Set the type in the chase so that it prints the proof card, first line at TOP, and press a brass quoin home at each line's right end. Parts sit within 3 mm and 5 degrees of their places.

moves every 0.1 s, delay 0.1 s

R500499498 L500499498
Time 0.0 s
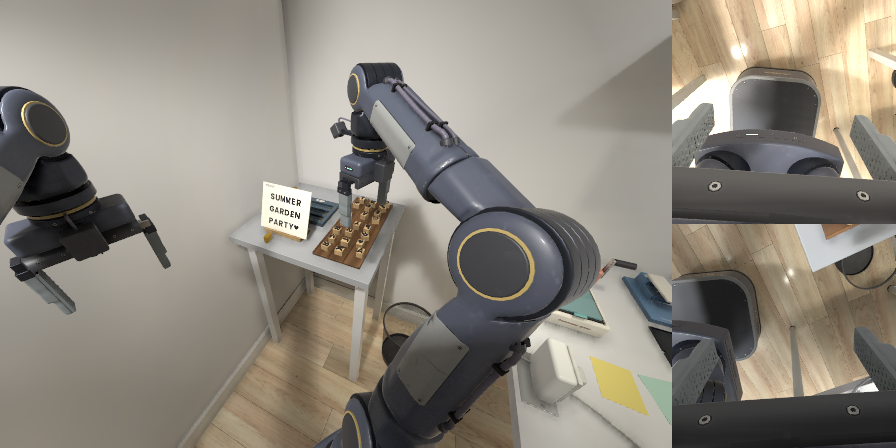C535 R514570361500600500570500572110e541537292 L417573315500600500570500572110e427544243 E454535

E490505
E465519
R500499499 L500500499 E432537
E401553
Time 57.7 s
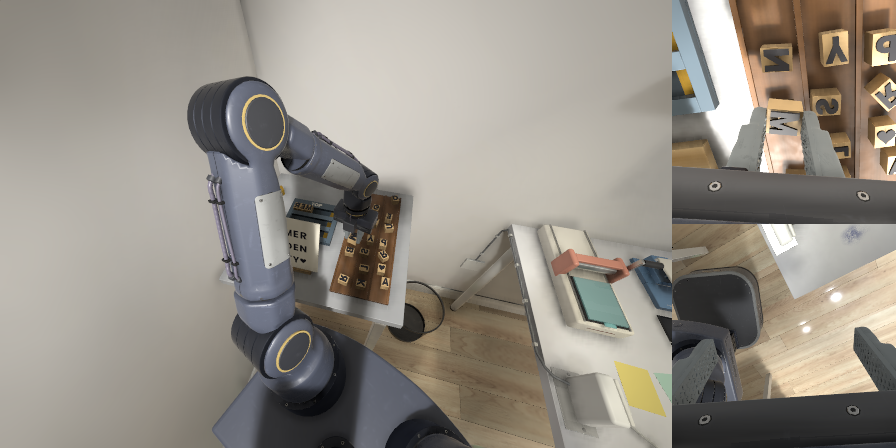C552 R633566236500600500581500442110e569534199 L512655357499600500590500457027e470541320 E536552

L495500513501480500500
L494500512500480500500
L493499512500481500500
L493499512500481500500
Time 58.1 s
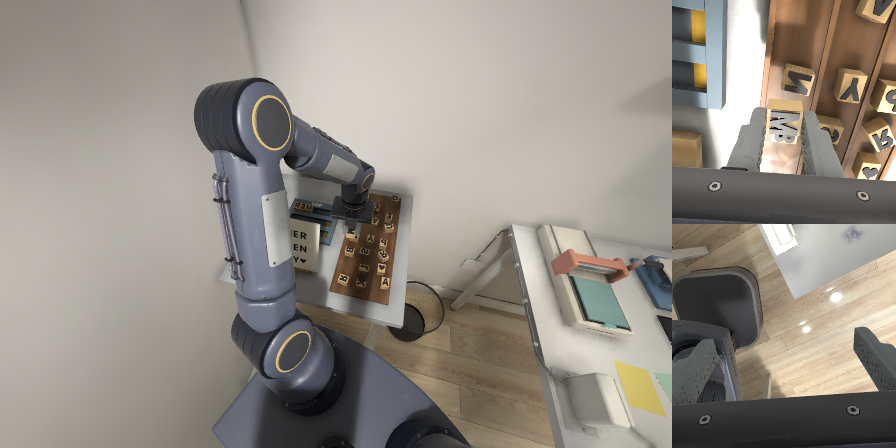C552 R633566236500600500581500442110e569534199 L511655362500600500599500485027e472542322 E536552

L492499512500480500500
L491500512500481500500
L490500513500481500500
L491500513501481500500
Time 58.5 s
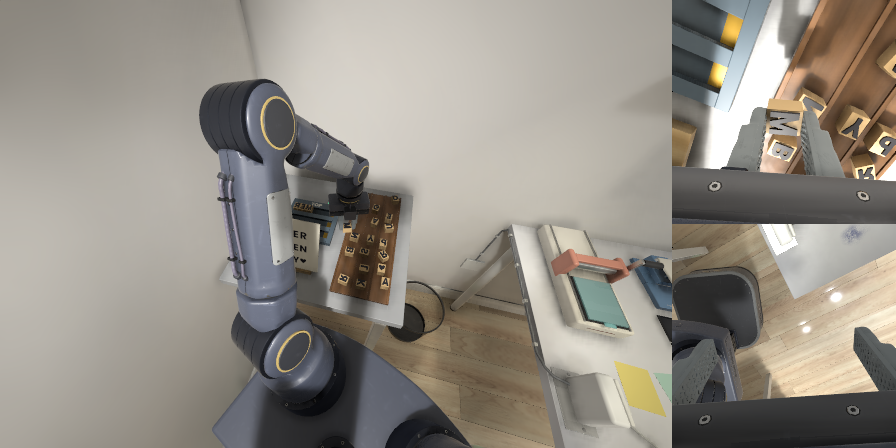C552 R632566236500600500581500442110e569534199 L507655368500600500599500513027e473543323 E536552

L490500513501480500500
L490500513500481500500
L488500514500481500500
L487500514500481500500
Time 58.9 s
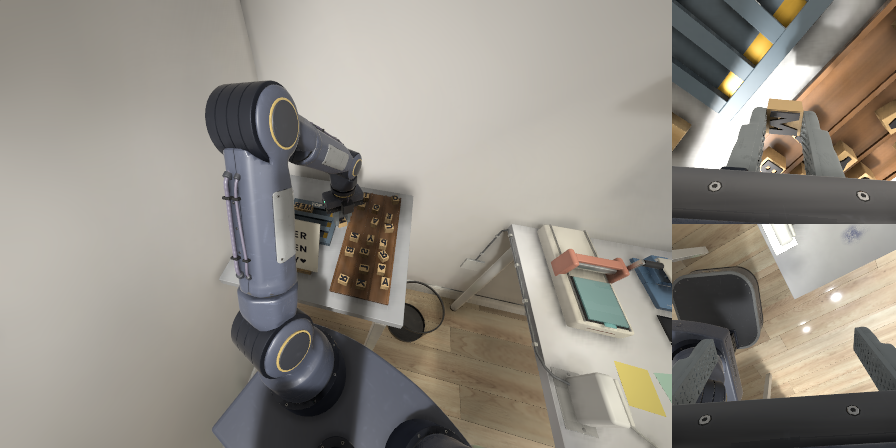C552 R632566236500600500581500442110e569534199 L503655374500600500590500544027e474544325 E536552

L485499515500480500500
L485500515500480500500
L484500515501481500500
L482500515501481500500
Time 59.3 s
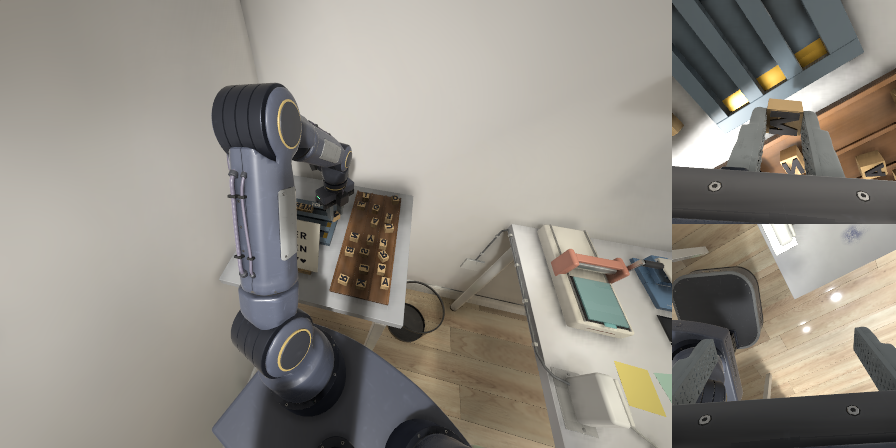C552 R632566236500600500581500442110e569534199 L498655380500600499576501565027e474545326 E536552

L481500516500480500500
L482501516500480500500
L483501515500481500500
L482502515501481500500
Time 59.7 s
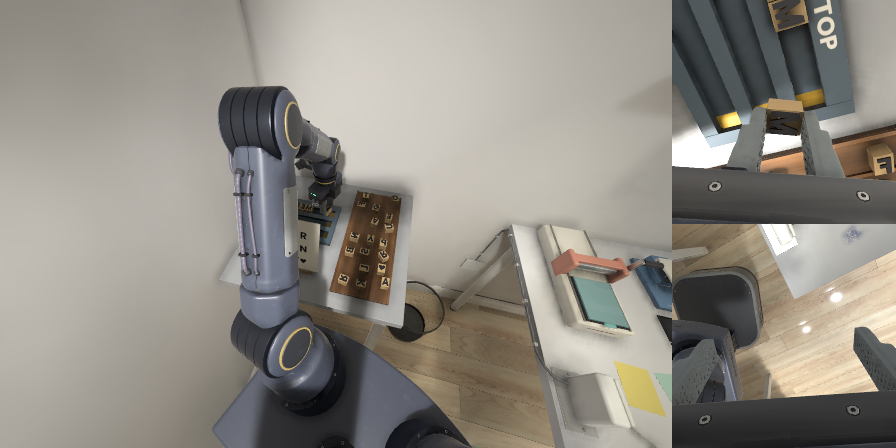C552 R632566236500600500581500442110e569534199 L491656387500600500555500584027e474547329 E536552

L481502515501481500500
L481503514500483500500
L485507511500487500500
L493513507500493500500
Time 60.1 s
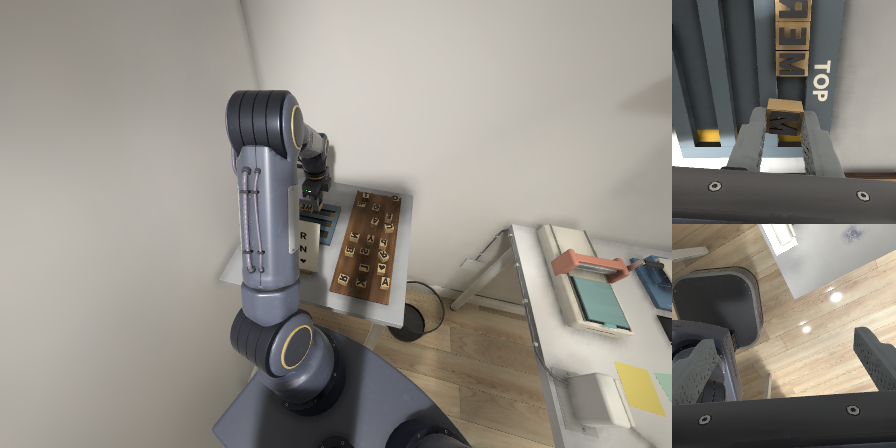C552 R632566236500600500581500442110e569534199 L483657393500600500530500595027e474550332 E536552

L497514502
L499511500501499500500
L500505499
hold
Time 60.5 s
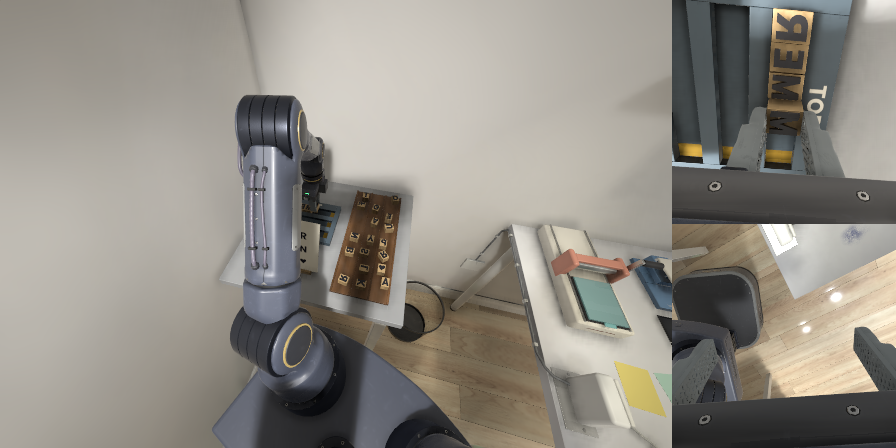C552 R632566236500600500581500442110e569534199 L481662395500600500524500597027e475553336 E536552

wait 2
L499500499
hold
L499502499
L499503499
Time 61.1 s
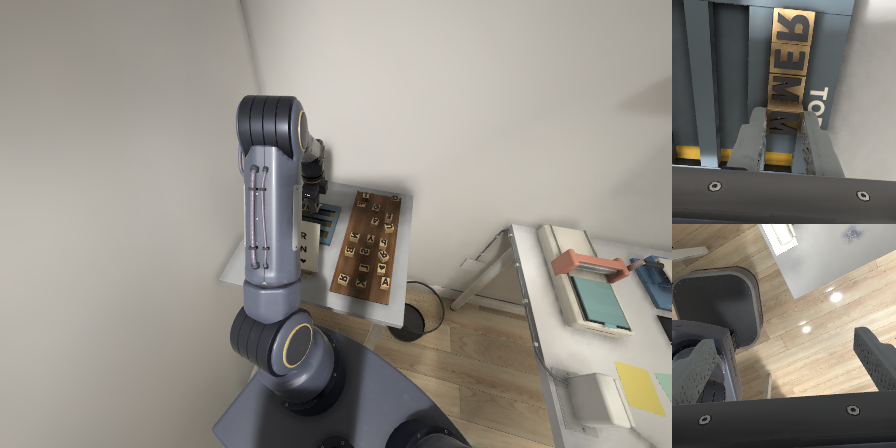C552 R632566236500600500581500442110e569534199 L481663395500600500524500597027e476553336 E536552

L499503499
L500503499
L500504500
L499504500
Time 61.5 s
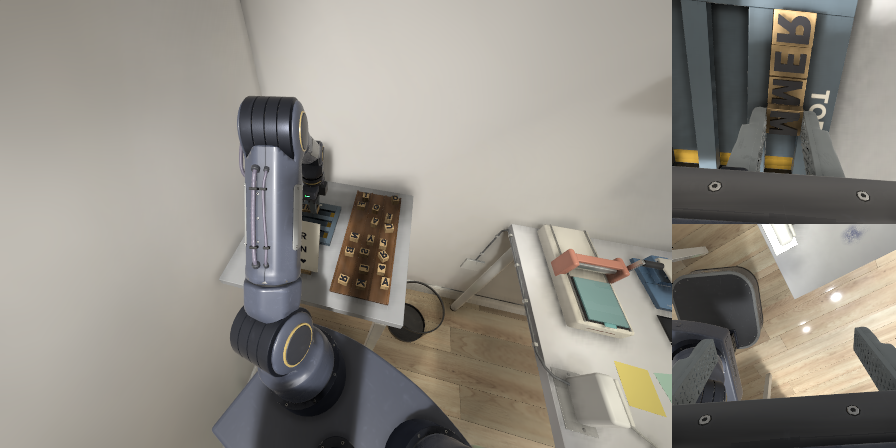C552 R632566236500600500581500442110e569534199 L481664395500600500524500597027e476553337 E536552

L498502500
L497500499
hold
hold
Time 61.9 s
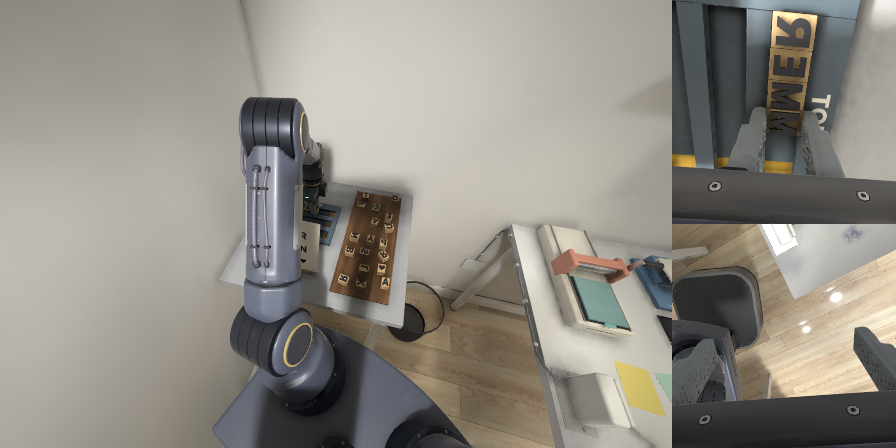C552 R632566236500600500581500442110e569534199 L481666395500600500524500597027e476554337 E536552

L498499500499500500514
L498499500499500500509
hold
hold
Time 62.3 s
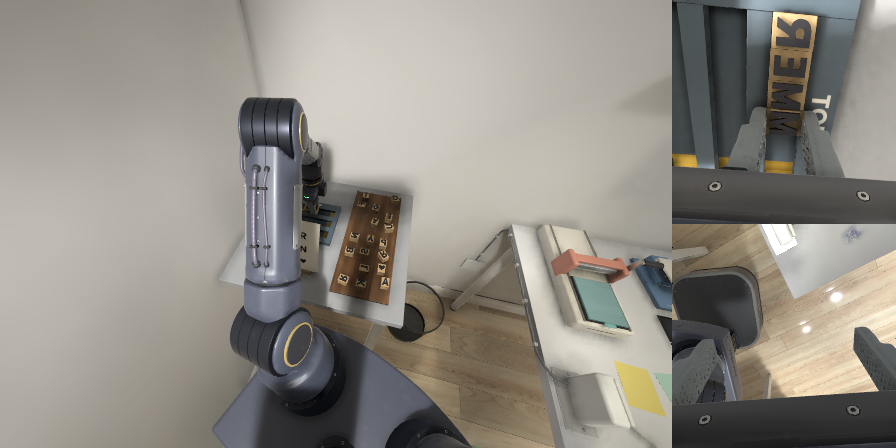C552 R632566236500600500581500442110e568534199 L480666395500600499524501597033e475554338 E536552

L500499499
hold
hold
hold
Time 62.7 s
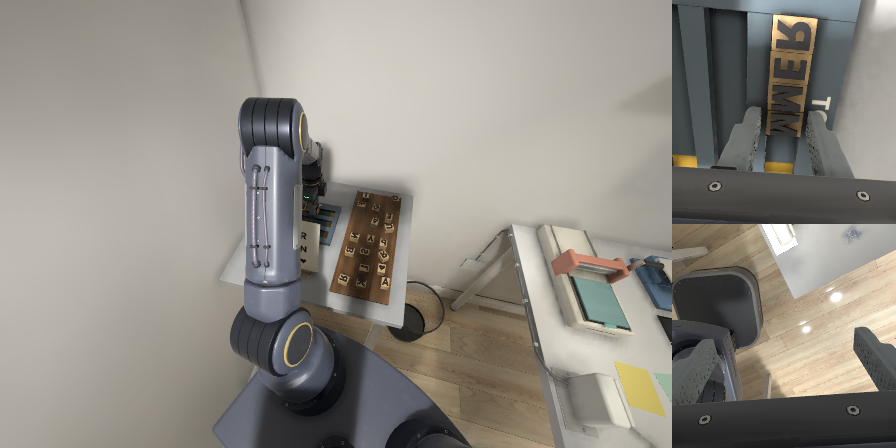C552 R632566236500600500581500442110e569534199 L480666395500600499524501597036e475554337 E536552

L500496499
L500491499
L503485498501502500500
L509482496501505500500
L520484492500511500500
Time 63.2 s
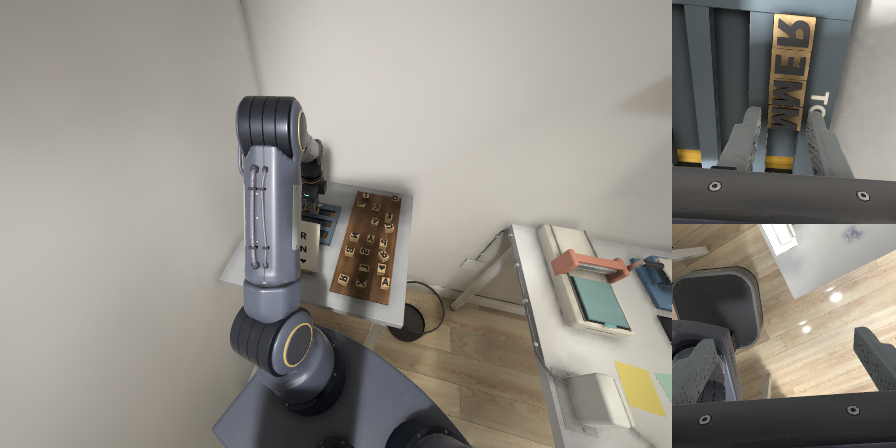C552 R632566236500600500581500442110e569534199 L481662395500600500525500597036e475553336 E536552

L528489490499517500500
L533494489500520500500
L533497490500519500500
L534497489500519500500
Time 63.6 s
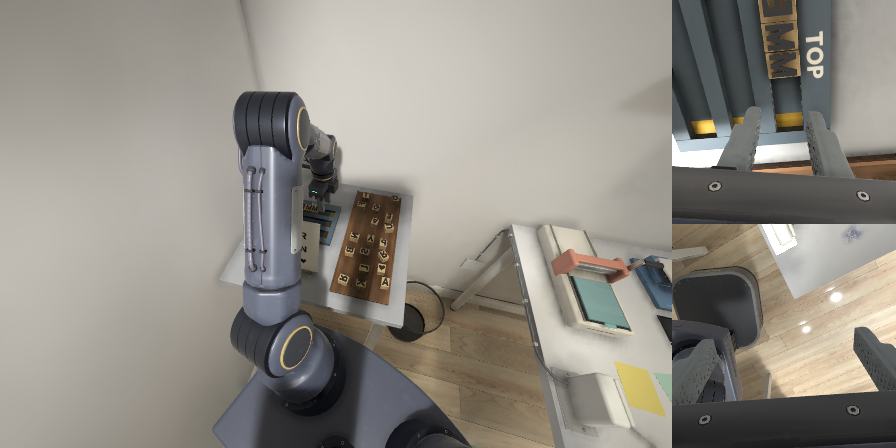C552 R633566236500600500581500442110e569534199 L491658392500600500545500589036e477550332 E536552

L533498489500519500500
L534498488500519500500e506500499
L533498488500519500500
L533498488500519499500
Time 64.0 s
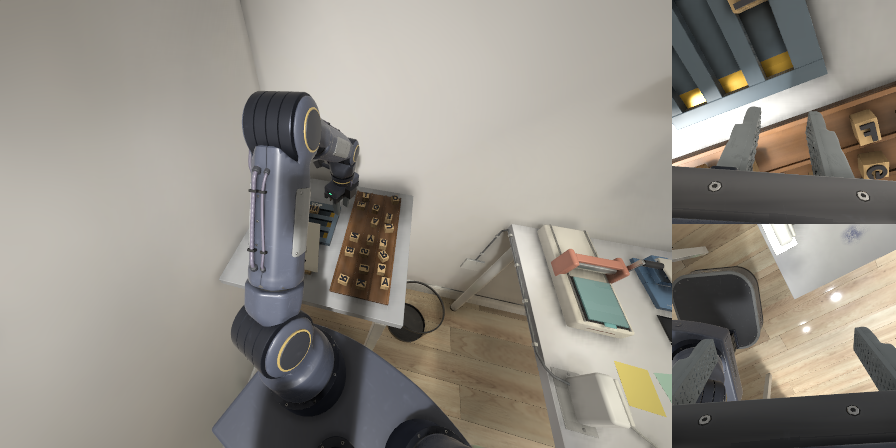C552 R632566236500600500581500442110e568534199 L506657387500600500568500574036e481549331 E536552

L533499489500519499500
L534499489500519500500
L533500490500519500500
L533500489500519500500
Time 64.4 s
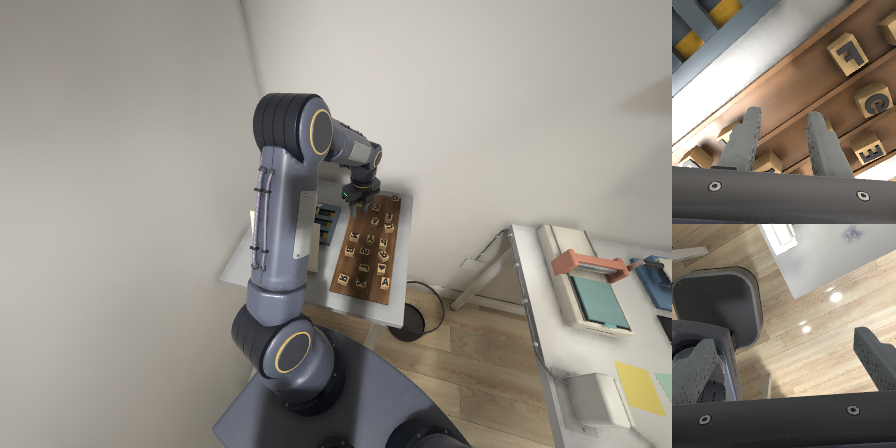C552 R632566236500600500581500442110e568534199 L522657382500600500587500549036e487550331 E536552

L532502488500519500500
L533502488500519500500
L533504489500519500500
L528507491500516500500
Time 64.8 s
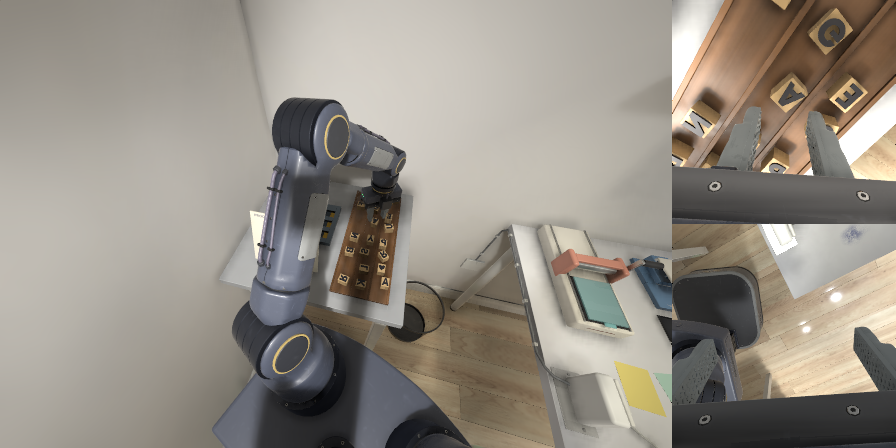C552 R632566236500600500581500442110e568534199 L536658378499600500597501523036e493553332 E536552

L522510493500513499500
L512514496500508499500
L504516499
L500513500
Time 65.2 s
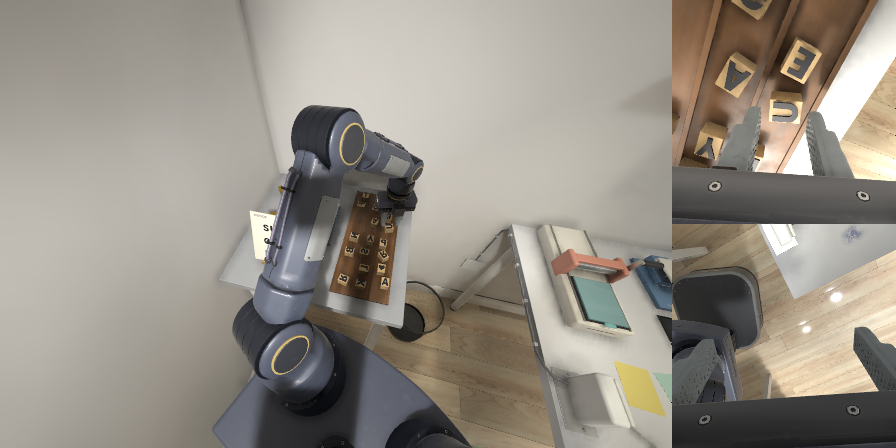C552 R632566236500600500581500442110e568534199 L544662375500600500600500507036e497556334 E536552

L499508500
hold
L498501500
hold
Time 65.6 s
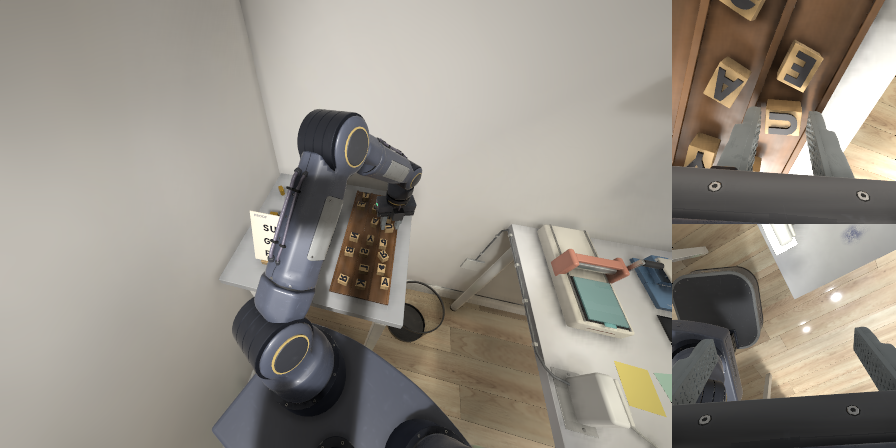C552 R632566236500600500581500442110e568534199 L544666375500600500600500507036e498558335 E536552

hold
L500499499500500500487
hold
hold
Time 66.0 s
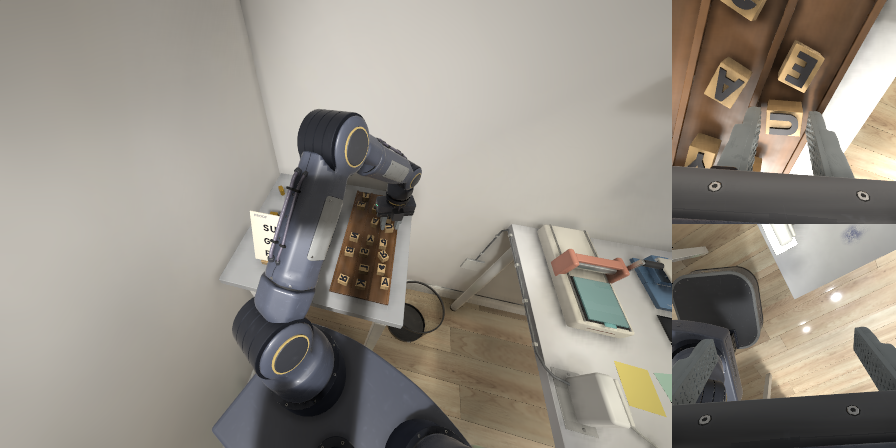C552 R632566236500600500581500442110e568534199 L544666375500600500600500507036e498558335 E536552

L499499500
hold
hold
L499496499500500500495
L499491499
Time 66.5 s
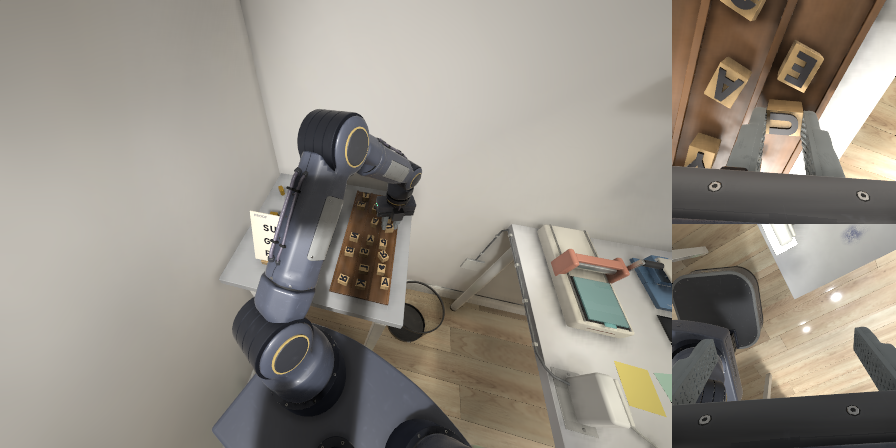C552 R632566236500600500581500442110e568534199 L544666375500600500600500507027e498558335 E536552

L499483499
L498478500500501500500
L492481502500507500500
L484487504500514500500
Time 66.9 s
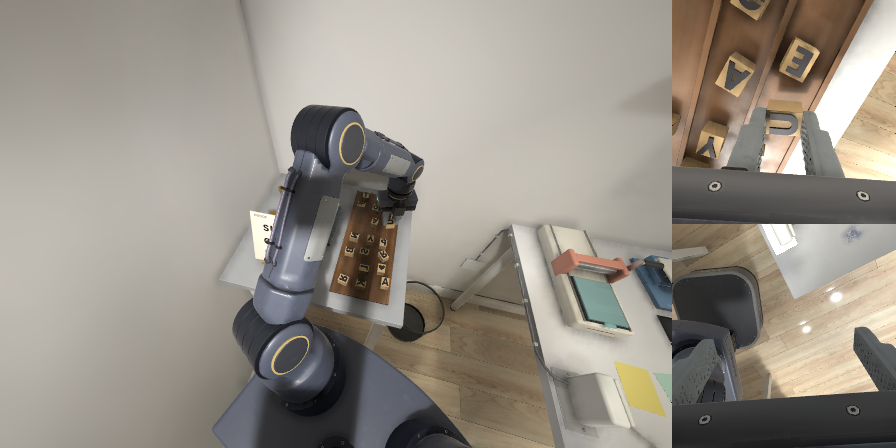C552 R632566236500600500581500442110e568534199 L543659376500600500600500505027e496555333 E536552

L480493506500518500500
L480495506500518500500
L479496506500518500500
L479497505500519500500
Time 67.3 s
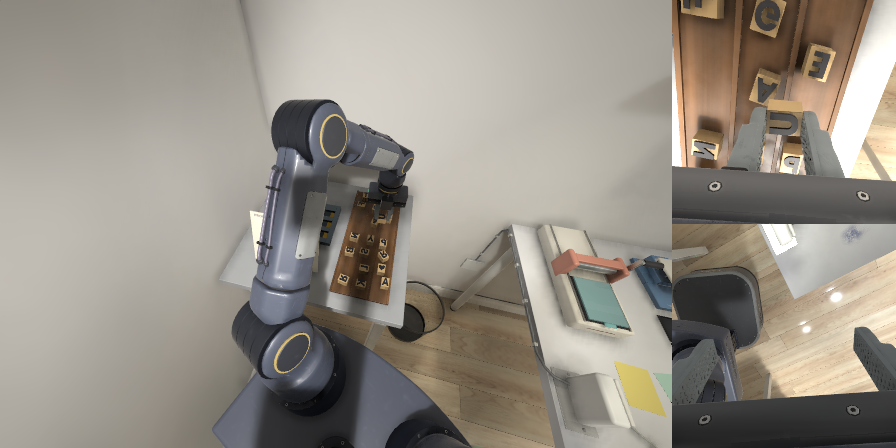C552 R632566236500600500581500442110e568534199 L536656378500600500598500480027e490553333 E536552

L480498505500519500500
L480498506500518500500
L480498506500518500500
L479498506500518500500
